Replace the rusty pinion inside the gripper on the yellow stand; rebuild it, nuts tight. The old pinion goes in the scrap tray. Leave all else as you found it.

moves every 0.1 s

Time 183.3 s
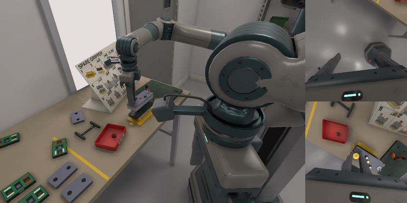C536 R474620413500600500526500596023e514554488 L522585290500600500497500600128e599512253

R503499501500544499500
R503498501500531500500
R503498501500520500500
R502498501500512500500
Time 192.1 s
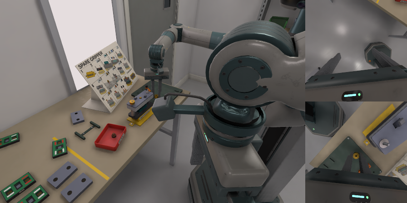C536 R503640456500600500401500487023e538570533 L522585290500600500497500600128e599512253

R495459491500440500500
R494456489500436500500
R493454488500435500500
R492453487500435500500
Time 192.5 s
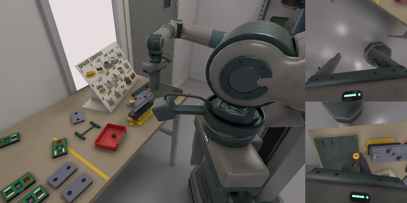C536 R501627452500600500433500426023e536563530 L522585290500600500497500600128e599512253

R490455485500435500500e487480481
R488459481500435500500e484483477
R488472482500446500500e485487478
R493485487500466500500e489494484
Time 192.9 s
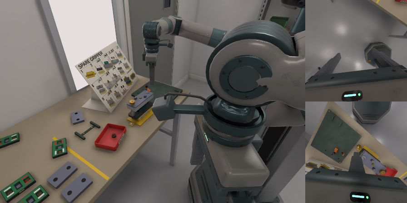C536 R497613447500600500499500400000e531557524 L522585290500600500497500600128e599512253

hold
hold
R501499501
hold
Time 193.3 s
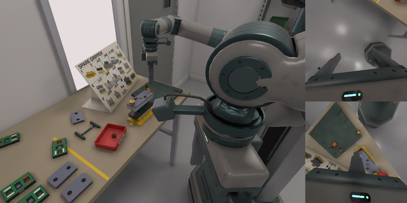C536 R496612445500600500513500401000e530556522 L522585290500600500497500600128e599512253

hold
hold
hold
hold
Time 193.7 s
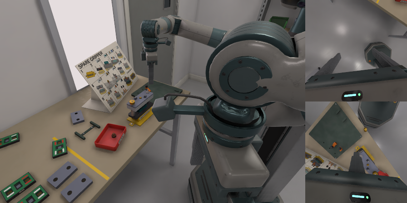C536 R496612445500600500512500401000e530556522 L522585290500600500497500600128e599512253

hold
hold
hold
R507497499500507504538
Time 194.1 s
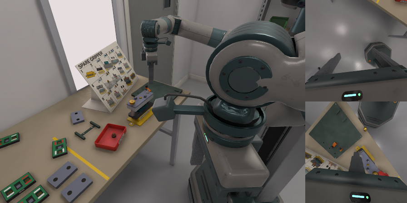C536 R496612445500600500512500401000e530556522 L522585290500600500497500600128e599512253

R515496498500514508500
R527502495500525513500
R536512493501532517500
R541524492503536519500
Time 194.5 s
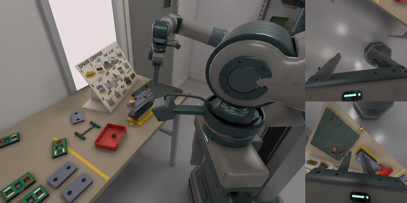C536 R502613444488599502489501401038e532555524 L523585290500600500497500600128e599512253

R541533492504536519500
R540539492506537518500
R539542492508537517500e462510439
R537543492510538516500e458504420
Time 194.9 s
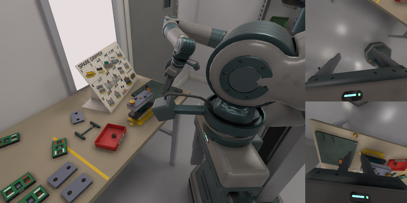C536 R516625441471594518449501414038e524557513 L522585290500600500497500600128e599512253

R535542492512539515500e461492402
R528537495513536513500e470483403
R520530497512530511500e480480415
R511519500508521507500e491484443
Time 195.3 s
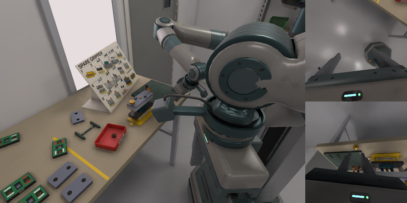C536 R525638439469584544419501441038e513553482 L522586289500600500497500600128e599512253

R506510501e497491470
hold
R502501502500501500500
hold
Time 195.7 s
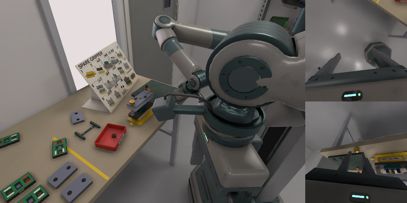C536 R526641439471582550414500449038e512550474 L522585290500600500497500600128e599511253

hold
R501503499e500499496
R501507499500501500500e499497494
R501512500e500495488
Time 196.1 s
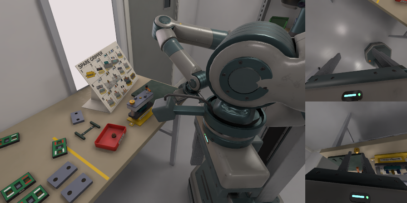C536 R526642438471582550414500449038e512550473 L522585290500600500497500600128e599512253

R501515500e498500491
R501515500e498504493
R501512501
R501509501
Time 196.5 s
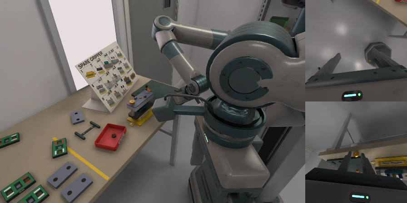C536 R526647438471582550413500450038e511551470 L522585290500600500497500600128e599512253

R501506501
hold
hold
hold
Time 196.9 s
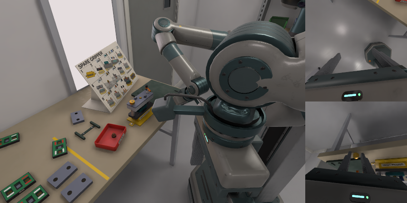C536 R526648438471582550413500450038e511552470 L522585290500600500497500600128e599512253

R501499501499500500462
hold
hold
hold
hold
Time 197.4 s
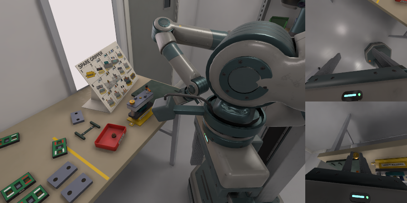C536 R526648438471582549413500450023e511552470 L522585290500600500497500600128e599512253

hold
R501492501
R501486501
R501482501498502499500
R501482501495504497500
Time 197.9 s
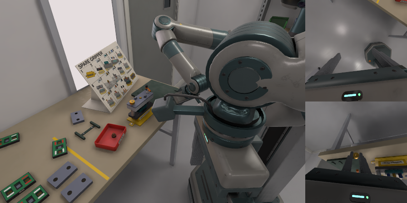C536 R527645438472582549413500450023e512549472 L522585290500600500497500600128e599512253

R499483502490507495500
R498484504485510492500
R496486506480513491500
R495487509477515491500
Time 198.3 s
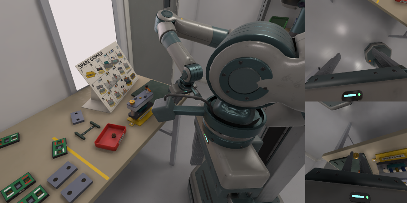C536 R526640439483591539409500459023e516546488 L522585290500600500497500600128e599512253

R494489510474517491500
R492491512471518492500e543514592
R491492513469519493500e551520592
R490493514467519494500e559526590
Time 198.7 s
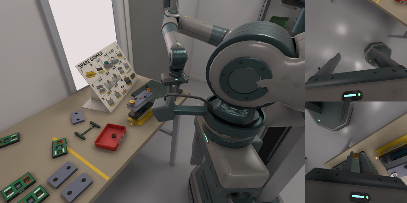C536 R523637442498599511402500478023e529549517 L522585290500600500497500600128e599512253

R489495515467520496500
R488496515466520498500
R489498515466520500500
R490499514466520502500
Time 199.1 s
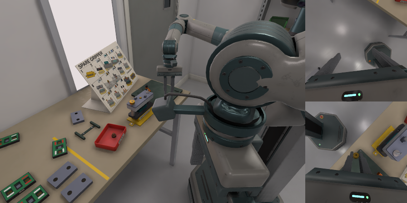C536 R519636447500596473400500501023e551560544 L522585290500600500497500600128e599512253

R490501513467520504500
R491502512469519505500
R492503510471518506500
R494504509473516507500
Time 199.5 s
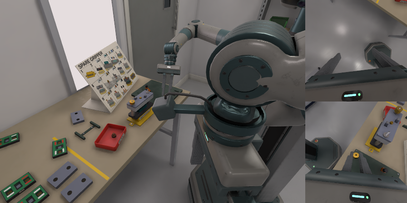C536 R516637451486580442403500523023e575571558 L523585290500600500497500600128e599512253

R496506506476515508500
R498508505479513508500
R499510502484510506500
R500511502489507504500
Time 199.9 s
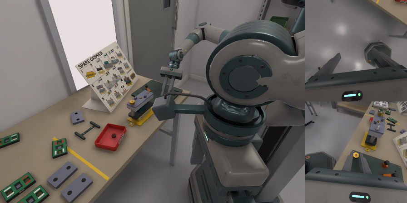C536 R515639452470562427407500538023e589576563 L523585290500600500497500600128e599512253

hold
R501504500498502501500
hold
hold
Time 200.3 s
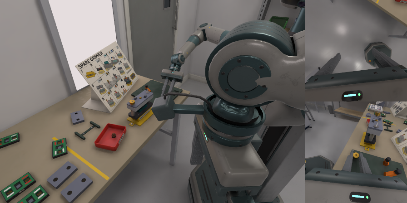C536 R515641453466557425409500541023e591577564 L522585290500600500497500600128e599512253

hold
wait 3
R501499499
hold
hold
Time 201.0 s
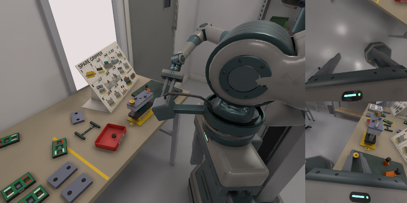C536 R515641452466557425409500541023e591577564 L522585290500600500497500600128e599512253

hold
R501503500
R501507500
R501509500
R501508500
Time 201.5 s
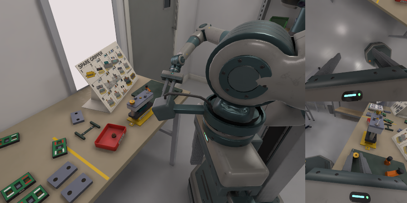C536 R515644452466557425409500541023e590578563 L522585290500600500497500600128e599512253

R501505500
R500503500
hold
hold
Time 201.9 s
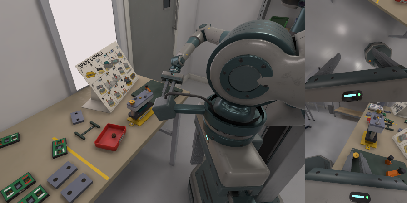C536 R515644452466557425409500541023e590578563 L523585290500600500497500600128e599511253

hold
R500502500500500500515
R500502500500500500513
hold
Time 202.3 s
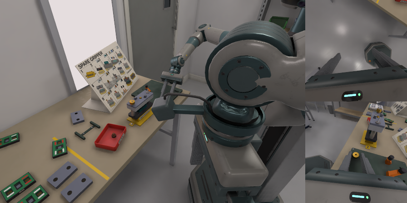C536 R514645452466557425409500541036e590578563 L522585290500600500497500600128e599512253

hold
hold
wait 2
R501496500
R501493500501498500500
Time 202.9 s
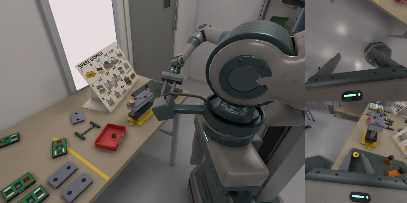C536 R515645452466557425409500541036e590578563 L522585290500600500497500600128e599512253

R501492500505492498500
R501492499510484497500e476492494
R501492499514475496500
R501491499517470496500
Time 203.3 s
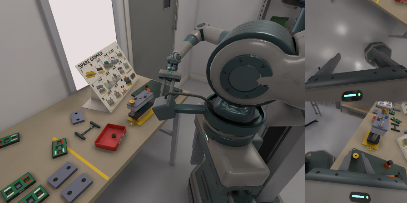C536 R515643452479564426404500527036e584576562 L523585290500600500497500600128e599512253

R501492499520465498500
R501493499523462500500
R502496500524460502500
R501497500525458505500
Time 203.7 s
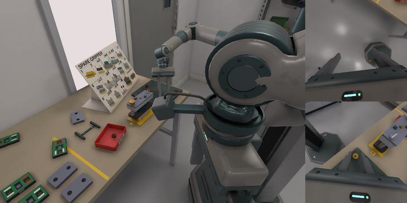C536 R515641452507580441401499486036e566572554 L522585290500600500497500600128e599512253

R501499500525458508500e438477459
R501499500524457511500
R501499501522458514500
R501499501520460515500
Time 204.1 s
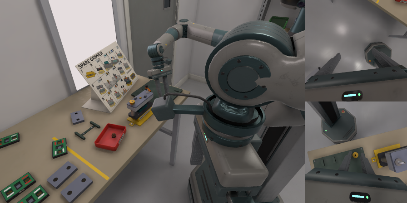C536 R515641452519594472419499441036e548565542 L522585290500600500497500600128e599512253

R500499501517463516500
R501499500514466516500
R500499500511469515500e485487484
R501499500508474514500
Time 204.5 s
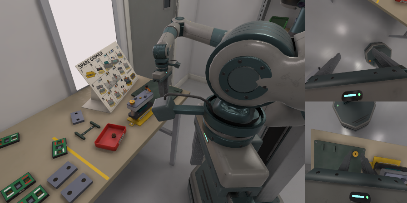C536 R515641452508600495450499414036e540561534 L522585290500600500497500600128e599512253

R501499500505483509500
hold
R501499501501497502500
R501500501
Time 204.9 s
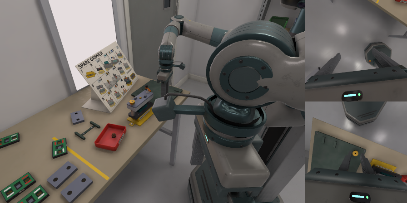C536 R515641452500600500463500407036e539559532 L523585290500600500497500600128e599512253

hold
hold
R502506502500502500500
R502513503500504499500
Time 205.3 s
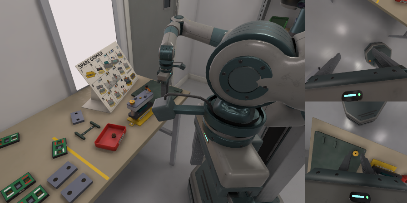C536 R515642452500600500463500407036e539559533 L522585290500600500497500600128e599512253

R502517503500504499500
R501515502
R501511500
R501507500
